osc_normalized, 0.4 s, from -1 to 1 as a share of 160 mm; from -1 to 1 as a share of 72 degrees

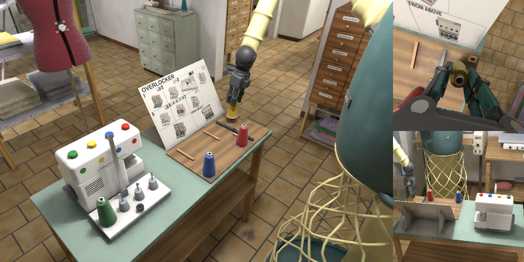R 563 -399 142, 15 -7 -99, -42 -91 0, 35. Camera 402 705 794, 24 -76 -61, -95 -30 0

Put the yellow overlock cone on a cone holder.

[0.059, 0.359, 0.065, 0.000, 0.000, 0.000, 0.51]
